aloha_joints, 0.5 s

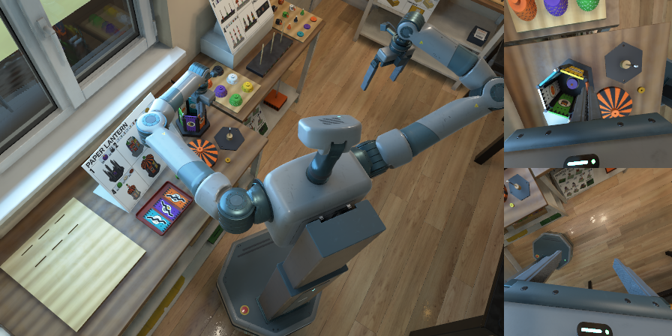R joints 13 112 12 119 -58 100 -148, 360 -484 475, 0 0 -100, 0 -100 0, 128. L joints 82 22 -90 75 -97 85 -3, 704 119 135, 0 0 -100, -84 -55 0, 3. Torso joints 733. Base. Camera -291 456 1490, 42 -28 -87, -41 -91 9
[1.428, 0.387, -1.578, 1.314, -1.684, 1.475, -0.056, 0.02, 0.226, 1.955, 0.215, 2.085, -1.013, 1.750, -2.579, 1.00, 0.733, 0.000, 0.000, 0.000]

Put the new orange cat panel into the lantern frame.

[1.420, 0.383, -1.581, 1.304, -1.689, 1.467, -0.062, 0.00, 0.218, 1.958, 0.219, 2.082, -1.013, 1.746, -2.580, 1.00, 0.733, 0.000, 0.000, 0.000]
